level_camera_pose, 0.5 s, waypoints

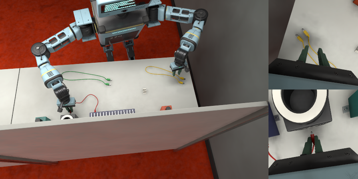R -419 1294 393, 3 96 -26, -100 1 -9, 11. L 349 1244 670, 5 99 -16, -95 0 -30, 32. Base. Camera 1341, 2 92 40, 100 -3 0
R395823348503596474400501491011 L587811418505599484405500470032 B500500500

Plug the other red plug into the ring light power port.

R395824344503596474401501490000 L587811417
